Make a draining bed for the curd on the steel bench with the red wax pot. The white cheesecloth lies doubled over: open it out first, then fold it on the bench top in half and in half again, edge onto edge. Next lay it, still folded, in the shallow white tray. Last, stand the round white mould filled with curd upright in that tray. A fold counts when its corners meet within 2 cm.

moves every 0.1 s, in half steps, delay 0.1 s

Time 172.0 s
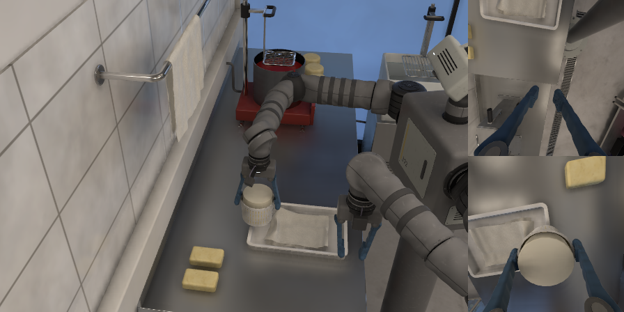C536 R516763541499600500402499519114e547701619 L566729458500600500598500479033e608678386

R611500482
R606502484
R596512487
R582520487
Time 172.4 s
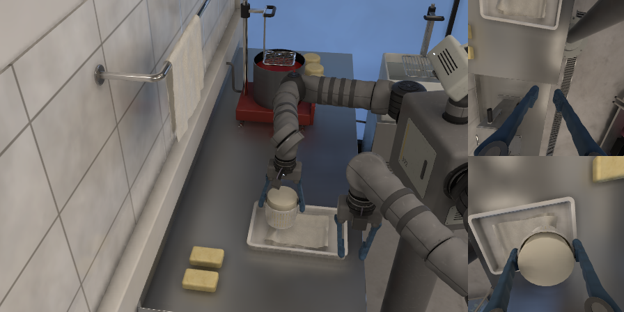C536 R535764538499600500402499519114e548702621 L566729458500600500598500479033e608678386

R561530491e501534492
R545536493
R529536495
R514534498
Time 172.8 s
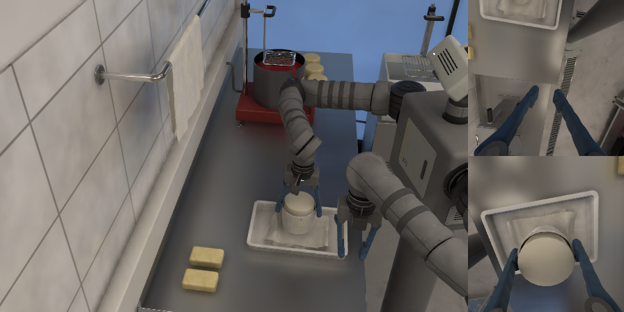C536 R547769536499600500402499519114e548707620 L566729458500600500598500479033e608677386

R506526499
R502520500
R502510500
R500504500
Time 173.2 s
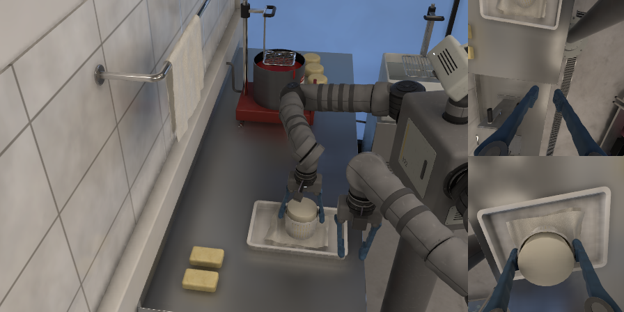C536 R549774536500600500402500519114e548711620 L566729458500600500598500479033e608677386

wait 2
R500500500
R500502500500500498510
R500502500500500498508
R500500500500500500510
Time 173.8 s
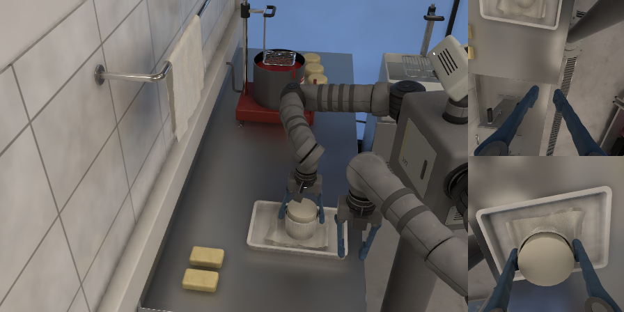C536 R549774536500600500402500519114e548711620 L566729458500600500598500479033e608677386

hold
hold
hold
R500498500
